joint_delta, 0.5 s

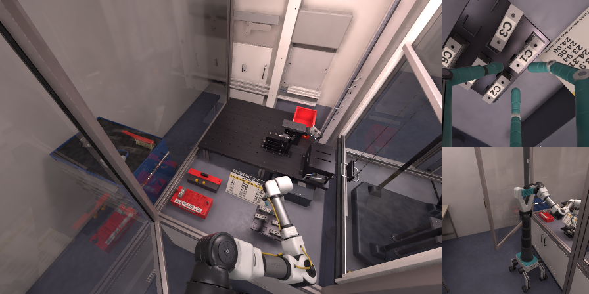R joints -55 1 82 110 55 -95 26, -246 -608 162, 0 0 -100, -6 -100 0, 43, tips 0 -28 199, 24 14 200, -24 14 199. Torso joints 491. Base. Head -80 49. Camera -18 -86 1294, 11 -65 -76, -99 -17 0

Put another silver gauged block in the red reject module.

R525489554398475517474501t500500500i500500500m500500500 E501500
